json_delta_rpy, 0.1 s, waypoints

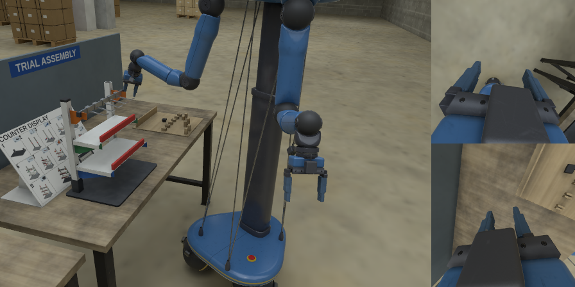R 221 -688 965, 5 -36 -93, -86 47 -22, 43. L 378 513 963, 24 25 -94, 77 -64 3, 94. Base. Camera 1202 920 1537, -66 -63 -42, -70 71 4

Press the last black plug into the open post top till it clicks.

{"right": {"position": {"x": -26.6, "y": -0.6, "z": -12.7}, "rotation": {"roll": 1.3, "pitch": 0.6, "yaw": -2.6}}, "left": {"position": {"x": 0.5, "y": 0.2, "z": 0.6}}, "base": {"forward": 0.1, "left": 0.8, "turn_left": 0.0}}
